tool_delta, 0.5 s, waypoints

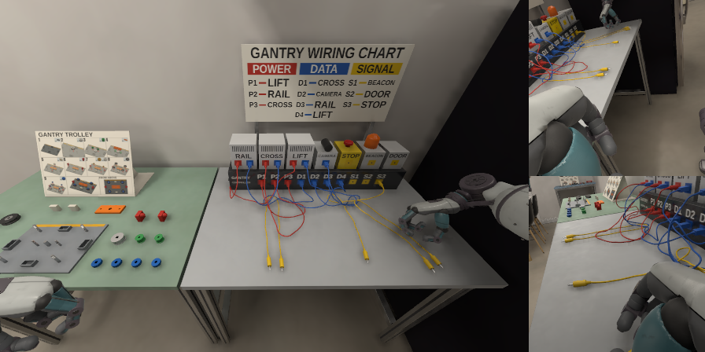R 533 565 384, -30 80 -52, -87 0 49, 12, tips 24 36 133, 26 81 136, 8 54 93. L -409 460 97, 14 97 -22, -86 1 -51, 12, tips 24 -35 133, 26 -81 136, 9 -54 93. Base. Head 0 37. Camera 604, 0 60 80, 100 0 0

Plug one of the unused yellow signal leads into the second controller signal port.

R542467532531501459499t500499500i500499500m500500500 L500500500t500500500m500500500 B500500500 E499500
